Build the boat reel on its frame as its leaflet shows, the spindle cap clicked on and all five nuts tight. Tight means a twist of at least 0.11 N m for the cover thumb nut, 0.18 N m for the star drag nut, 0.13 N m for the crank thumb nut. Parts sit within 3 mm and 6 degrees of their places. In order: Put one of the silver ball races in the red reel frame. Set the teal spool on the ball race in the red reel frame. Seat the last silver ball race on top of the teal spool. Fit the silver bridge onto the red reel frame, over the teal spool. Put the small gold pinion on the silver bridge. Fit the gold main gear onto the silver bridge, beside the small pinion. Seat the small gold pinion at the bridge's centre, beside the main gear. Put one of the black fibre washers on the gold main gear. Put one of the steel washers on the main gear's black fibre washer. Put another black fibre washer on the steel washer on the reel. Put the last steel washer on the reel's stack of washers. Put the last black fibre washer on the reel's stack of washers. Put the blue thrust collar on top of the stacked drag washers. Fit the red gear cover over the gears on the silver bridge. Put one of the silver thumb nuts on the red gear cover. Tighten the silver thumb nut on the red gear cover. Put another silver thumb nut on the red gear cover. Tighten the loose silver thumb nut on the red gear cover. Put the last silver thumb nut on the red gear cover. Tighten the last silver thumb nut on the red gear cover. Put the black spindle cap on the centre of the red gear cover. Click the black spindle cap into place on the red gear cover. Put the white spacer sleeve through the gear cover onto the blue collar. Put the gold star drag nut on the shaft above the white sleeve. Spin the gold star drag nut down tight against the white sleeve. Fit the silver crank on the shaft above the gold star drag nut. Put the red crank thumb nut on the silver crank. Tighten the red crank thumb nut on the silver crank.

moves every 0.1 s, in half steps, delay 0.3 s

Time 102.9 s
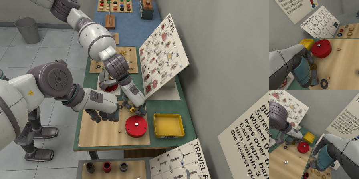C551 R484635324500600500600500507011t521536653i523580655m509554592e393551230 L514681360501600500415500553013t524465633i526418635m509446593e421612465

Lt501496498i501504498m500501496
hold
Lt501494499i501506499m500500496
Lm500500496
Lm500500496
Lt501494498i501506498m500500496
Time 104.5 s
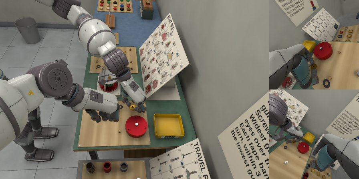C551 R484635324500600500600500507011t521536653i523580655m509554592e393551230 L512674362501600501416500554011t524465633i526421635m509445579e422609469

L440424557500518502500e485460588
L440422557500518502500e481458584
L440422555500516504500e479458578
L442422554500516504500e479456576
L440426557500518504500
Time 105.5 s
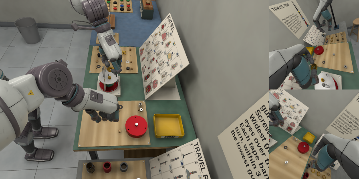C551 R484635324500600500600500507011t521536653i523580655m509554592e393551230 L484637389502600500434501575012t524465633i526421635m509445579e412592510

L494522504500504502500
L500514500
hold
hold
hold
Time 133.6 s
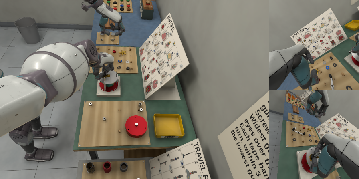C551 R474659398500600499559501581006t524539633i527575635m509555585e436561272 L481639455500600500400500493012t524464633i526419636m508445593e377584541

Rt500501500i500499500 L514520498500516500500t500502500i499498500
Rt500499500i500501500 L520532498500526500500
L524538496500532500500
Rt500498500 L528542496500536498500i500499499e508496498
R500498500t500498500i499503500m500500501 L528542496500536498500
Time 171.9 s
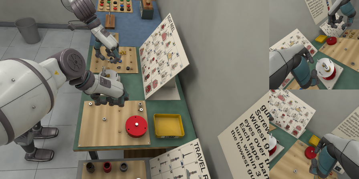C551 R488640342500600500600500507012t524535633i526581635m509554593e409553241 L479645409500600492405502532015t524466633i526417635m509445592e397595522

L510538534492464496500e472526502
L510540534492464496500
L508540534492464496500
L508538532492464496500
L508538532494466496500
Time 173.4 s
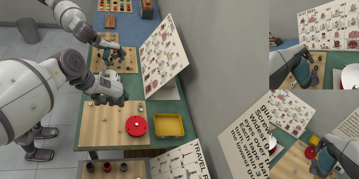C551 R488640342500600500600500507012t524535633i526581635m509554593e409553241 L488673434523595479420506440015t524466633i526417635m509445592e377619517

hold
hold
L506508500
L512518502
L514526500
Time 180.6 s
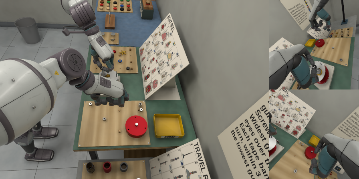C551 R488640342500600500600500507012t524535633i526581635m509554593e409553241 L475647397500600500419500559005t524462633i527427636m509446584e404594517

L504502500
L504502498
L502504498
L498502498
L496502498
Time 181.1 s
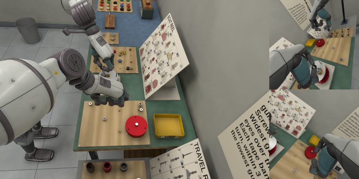C551 R488640342500600500600500507012t524535633i526581635m509554593e409553241 L475648397500600500419500559005t524462633i527427636m509446584e403594517

hold
L498502502
hold
L500502504
L502500502
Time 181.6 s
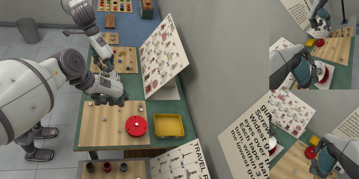C551 R488640342500600500600500507012t524535633i526581635m509554593e409553241 L475648397500600500419500559005t524462633i527427636m509446584e403594517

L504502502
L502504500
L500508498
L498514498
L498520500
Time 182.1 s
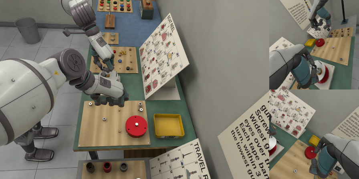C551 R488640342500600500600500507012t524535633i526581635m509554593e409553241 L475648397500600500419500559005t524462633i527427636m509446584e403594517

L498526500
L500530500
L500526500
L500518500
hold
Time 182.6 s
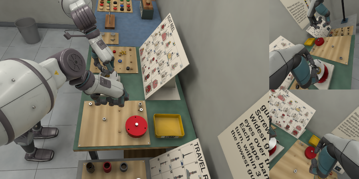C551 R488640342500600500600500507012t524535633i526581635m509554593e409553241 L475653397500600500419500559005t524462633i527427636m509446584e402596517

hold
hold
Lt500499500i500501500
L500502500t501500500i500501500
Lt500501500i500499500
hold
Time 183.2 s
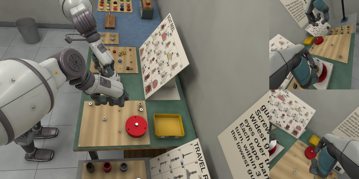C551 R488640342500600500600500507012t524535633i526581635m509554593e409553241 L475657397500600500419500559005t524462633i527427636m509446584e401598516

Lt500502500i500498500
Lt500502500i500498500
Lt500505500i499493500m500500503
Lt500502500i499494499m500500505
Lm500500506
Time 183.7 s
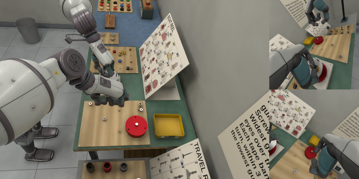C551 R488640342500600500600500507012t524535633i526581635m509554593e409553241 L475657397500600500419500559007t524463633i527426636m509446584e401598516

Lt500498500m500500505
L500492500m500500504
L500480500
L500462500e512478504
L500446500
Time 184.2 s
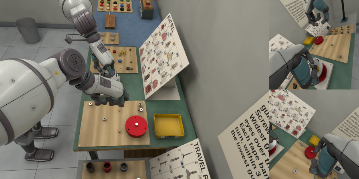C551 R488640342500600500600500507012t524535633i526581635m509554593e409553241 L475657397500600500419500559013t524466633i526419635m509446590e401598516

L506450514
L512478540
L521512566t500502500i500498500
L527536582
L529548590
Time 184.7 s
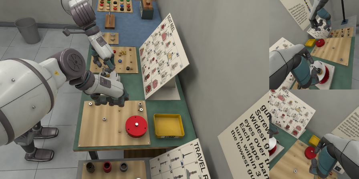C551 R488640342500600500600500507012t524535633i526581635m509554593e409553241 L475648397501600500419501559012t524465633i526419635m509446593e403593518

L529550592e464484536
L529550592
L531550592
L527552590
L527548584
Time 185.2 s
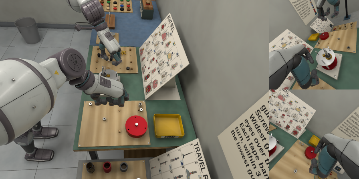C551 R488640342500600500600500507012t524535633i526581635m509554593e409553241 L482656419500600500419500559014t524466633i526417635m509446593e394590528

L525540576
L521534562
L514524544
L508516528
L504508514
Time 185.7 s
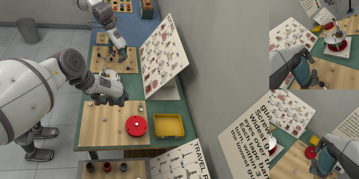C551 R488640342500600500600500507012t524535633i526581635m509554593e409553241 L489668441500600500420500559014t524466633i526417635m509446593e387588533

L502504506
hold
hold
hold
L502510496
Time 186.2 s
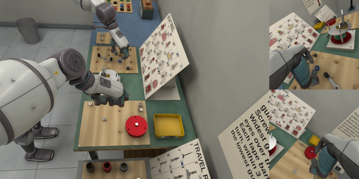C551 R488640342500600500600500507012t524535633i526581635m509554593e409553241 L492672449500600500419500559014t524466633i526417635m509446593e386588534

L504520494e510504492
L506528494
L506528496502498500500
L502526496
L502520498
hold
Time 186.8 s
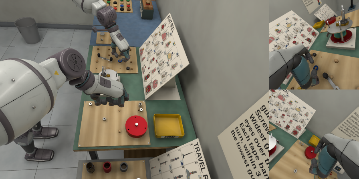C551 R488640342500600500600500507012t524535633i526581635m509554593e409553241 L493676448500600500419500559014t524466633i526417635m509446593e387589533

L500502500
hold
Lt500498500i500502500
Lt500495500i501505500
hold
Li501505500
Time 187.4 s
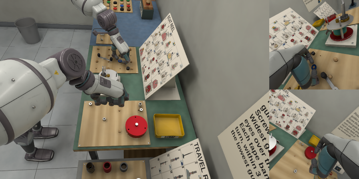C551 R488640342500600500600500507012t524535633i526581635m509554593e409553241 L493680447500600501419500559014t524466633i526417635m509446593e388591531

Li500505500
Lt500499500i500505500
Lt500502500i499500500
Lt500500499i500501499m500500499
Lt500498498i500502498m500500496
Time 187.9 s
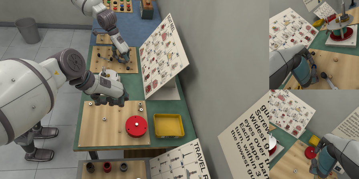C551 R488640342500600500600500507012t524535633i526581635m509554593e409553241 L493680447500600501419500559006t524462633i527424635m509446593e388591531

Lt500496499i501505499
Lm500500496
Lm500500496
Lm500500496
Lm500500496
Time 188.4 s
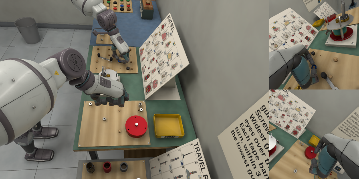C551 R488640342500600500600500507012t524535633i526581635m509554593e409553241 L493680447500600501419500559007t524462633i527425635m509446589e388591531

L500494500m500500496
L498486500
L498478498m500499497
L498474494
L494468482
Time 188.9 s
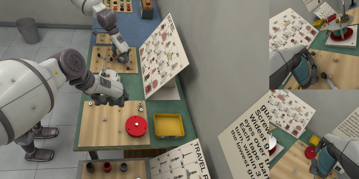C551 R488640342500600500600500507012t524535633i526581635m509554593e409553241 L493679447500600501419500559006t524462634i527425636m509446583e388591532

L490462468
L484452450
L477440436
L473432428e520488492
L473432426
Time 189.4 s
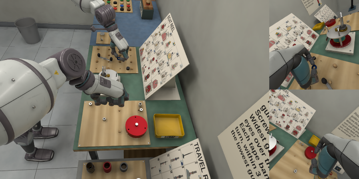C551 R488640342500600500600500507012t524535633i526581635m509554593e409553241 L491670442500600501419500559007t524462634i527426636m509445581e388589533

L473432426
L473434426
L475432426
L473436424
L473452422e540498470
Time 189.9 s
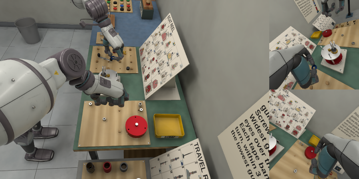C551 R488640342500600500600500507012t524535633i526581635m509554593e409553241 L484653423500600501419500558007t524462634i527426636m509445581e393587530

L473472422
L477488432
L480498446
L488506466
L494512484
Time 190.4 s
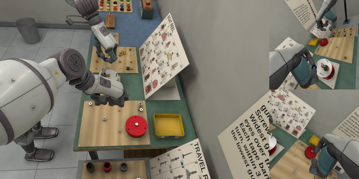C551 R488640342500600500600500507012t524535633i526581635m509554593e409553241 L477640403500600501419500558007t524462634i527426636m509445581e402587522

L498508496
hold
L500500500
hold
hold
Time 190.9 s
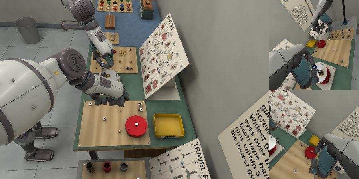C551 R488640342500600500600500507012t524535633i526581635m509554593e409553241 L475641397500600501419500558007t524462634i527426636m509445581e405591517

L500504502
L502510502
L502518500
L500520500
L500516500
L500512500
L500508498498500500500
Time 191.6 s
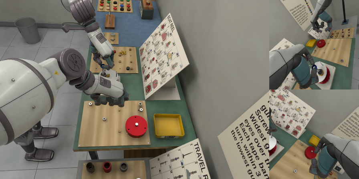C551 R488640342500600500600500507012t524535633i526581635m509554593e409553241 L475644397500600501419500559007t524462634i527425636m509445581e405592517

L500506498
hold
L498502498
L496502500
L496502502
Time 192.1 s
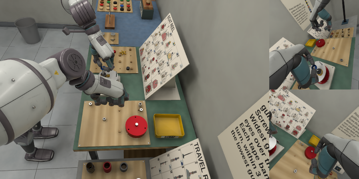C551 R488640342500600500600500507012t524535633i526581635m509554593e409553241 L475647397500600500419500559007t524462634i527425636m509445581e404593517

L500500504
L502502504
L504502502
L504502500
L502502498
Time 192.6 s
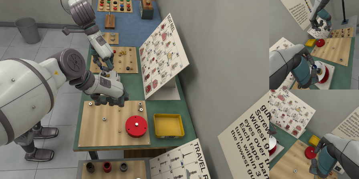C551 R488640342500600500600500507012t524535633i526581635m509554593e409553241 L475647397500600500419500559007t524462634i527425636m509445581e403593517

L502502496
L500502496
L498502498
L496500500t501495499i500505498
L496500502
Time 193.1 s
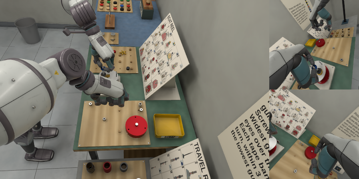C551 R488640342500600500600500507012t524535633i526581635m509554593e409553241 L475648397500600500419500559007t524462634i527426636m509445581e404594517

L498502504
L502502504
L504502502
L504502500
L500504498
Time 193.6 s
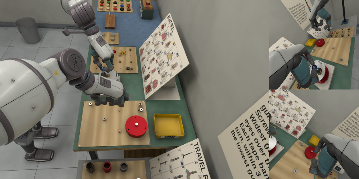C551 R488640342500600500600500507012t524535633i526581635m509554593e409553241 L475648397500600500419500559007t524462634i527426636m509445581e403594517

L498506498
L498512500e502498500
L500518500
L500526500
L500530500
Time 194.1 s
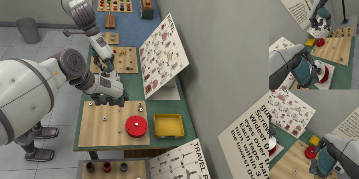C551 R488640342500600500600500507012t524535633i526581635m509554593e409553241 L475649397500600500419500559006t525462635i527426636m509445581e403594517

L500524500
L500516500
L498510500
hold
L500500500
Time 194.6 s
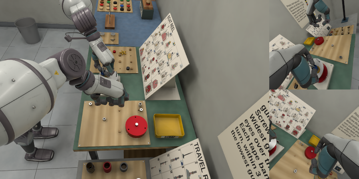C551 R488640342500600500600500507012t524535633i526581635m509554593e409553241 L475655397500600500419500559007t525462635i527426636m509445581e402596516

hold
hold
Rt500497505i499505507
Rt500484516i496520517
Rt501465520i496538518
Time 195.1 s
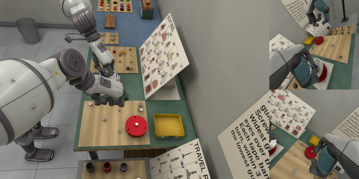C551 R488640342500600500600500507012t524535633i526581635m509554593e409553241 L475656397500600500419500559007t525462635i527426636m509445581e402597516

Rt499462514i497538510
Rt498469504i500528500
Rt497483499
Rt498491498
hold
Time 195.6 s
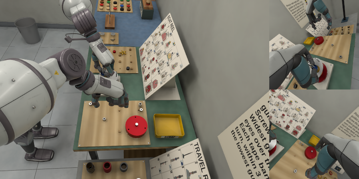C551 R488640342500600500600500507061t525505654i521617655m509554593e409553241 L475656397500600500419500559007t525462635i527426636m509445581e402597516

hold
hold
R510508500500490500500 Lt500497499i500502499
R520518498500480500500 Lt501500500i500501500
R528526496500472500500 Lt500501500i500499500
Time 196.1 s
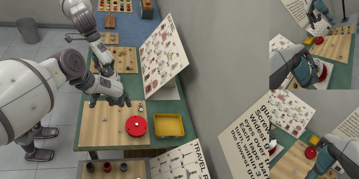C551 R488640342500600500600500507085t522487652i522630652m509554593e409553241 L475656397500600500419500559007t525462635i527426636m509445581e402597516

R534530496500466500500
R538532496500462500500 Lt500502500i500498500
R540532496500462498500e514492510 L500498500t499503499i499494499m500501505
R540532496502462498500 L500488500t499504499i499493499m500500507
R538532498502462500500 L500474500t499502499i499495499m500500508
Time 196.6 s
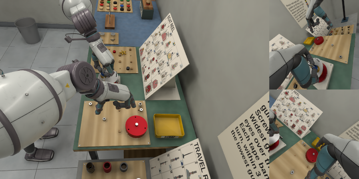C551 R494646341499600499596501529085t522486652i522630652m509554593e410553241 L475656397500600500419500559008t525463635i527425636m509445581e402597516

R538532496502462500500 L502456500t500500499i500498500m500500507
R540532496500462500500 L502444504t500499500
R538530494500464500500 L502448524500492500500m500500503
R536530496500466500500 L504464548500484502500e484474530
R536530496500466498500 L507480574500476502500m500500501e470478540
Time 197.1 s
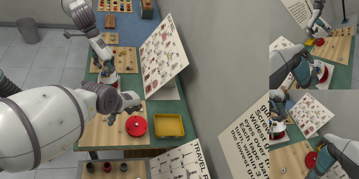C551 R504655340500600499579501561085t522486652i522630652m509554593e415551245 L475649397500600500419500559013t524466633i526419635m509446590e403595517

R536528498500466498500e512558522 L511486590500470500500e458482546
R528528496500470500500 L509494600500466500500e450486548
R520520496500478500500 L509494602500464500500e450484546
R514508498500488498500 L511492602500464500500e452480542
L509494602502464500500e454482538
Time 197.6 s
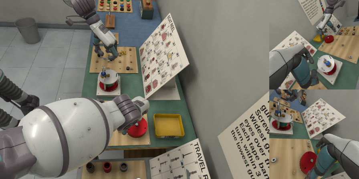C551 R514663340500600499556501583085t522486652i522630652m509554593e422556253 L477642414500600499409500541013t524465634i526419635m509446593e397589525

L509494600502464500500e458482534
R500500500500500500500 L509494594502468500500e462482530
L509496580502472500500e468484524
R500500500 L507496564502478500500
L504498544502484500500
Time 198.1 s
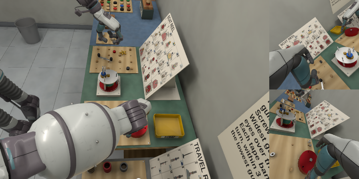C551 R516665339500600499550500587085t522486652i522630652m509554593e423562255 L479640441500600499400500509013t524465634i526419635m509446593e384584537

L502500530500490500500
L502500514500494500500
hold
hold
hold
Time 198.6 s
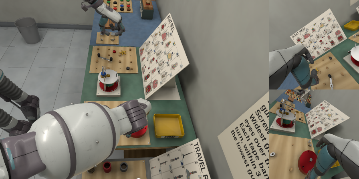C551 R516665339500600500550500587085t522486652i522630652m509554593e423562255 L481639455500600499400500494013t524465634i526419635m509446593e378581541

hold
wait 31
R500502500
R500510498
R498520498
R498528500
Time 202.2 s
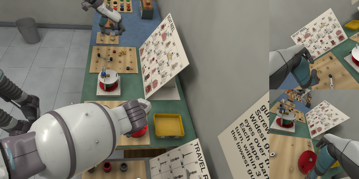C551 R516665339500600499550500587085t522486652i522630652m509554593e423562255 L481639455500600499400500493013t524465634i526419635m509446593e378581541

R500532500
R500532500
R500530500
R500524500
R500518500
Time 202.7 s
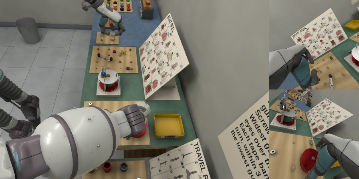C551 R516671339500600500550500587085t522486652i522630652m509554593e423565257 L481639455500600499400500493013t524465634i526419635m509446593e378581541

R500508500
hold
hold
Rt500507501i500491502
Rt500510501i500488502
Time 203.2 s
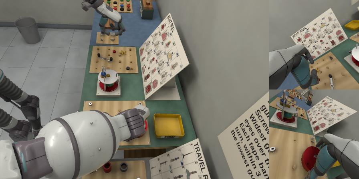C551 R516676339500600500550500587085t522486652i522630652m509554593e424569258 L481639455500600499400500493013t524465634i526419635m509446593e378581541

Rt500509501i500489502
Rt499507501i499493501
Rt500507500i500494500
Ri500495500
Rt500501500i500501500
Rt500508501i500492501m500500498
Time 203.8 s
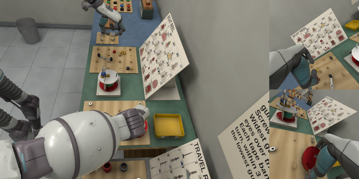C551 R516676339500600500550500587069t521497653i522617655m509554593e424568258 L481639455500600499400500493013t524465634i526419635m509446593e378581541

Rt500518502i501482502m500499496
Rt501524501i502475501
Rm500500496
Rt501525500i502475500m500500496
Ri501475500m500500496
